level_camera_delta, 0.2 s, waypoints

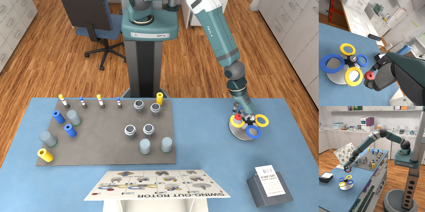R 387 714 443, -1 100 1, 64 1 -77, 13, tips 15 28 124, 15 67 125, 7 44 63. Base. Camera 862, 3 83 56, 100 -4 0

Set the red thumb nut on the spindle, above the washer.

R552499512500492500487t501512497i502489497m500500500 B500500500
